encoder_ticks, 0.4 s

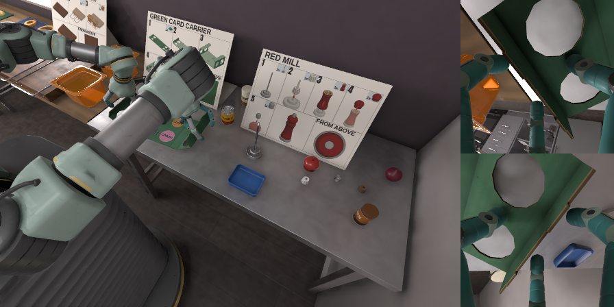R joints 101 13 -127 81 -115 97 -57, 553 -185 60, 1 -43 -90, 2 -90 43, 71, tips 0 -44 146, 37 22 146, -37 21 146. L joints 89 19 -105 82 -141 121 -67, 547 187 58, -1 43 -90, 1 -90 -43, 69, tips 0 43 147, 37 -21 146, -36 -21 147. Torso joints 329. Base. Camera 91 -525 682, 53 26 -81, 43 -90 0
3194,2201,608,2973,738,3155,1404,71,0,-44,146,37,22,146,-37,21,146,3058,2268,853,2981,439,3420,1286,69,0,43,147,37,-21,146,-36,-21,147,329,0,0,2048

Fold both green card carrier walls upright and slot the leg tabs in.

3235,2311,711,3039,812,3114,1387,71,0,-43,146,37,22,146,-37,22,147,3074,2352,981,3038,517,3384,1257,69,0,44,146,37,-21,146,-37,-22,146,328,0,0,2048
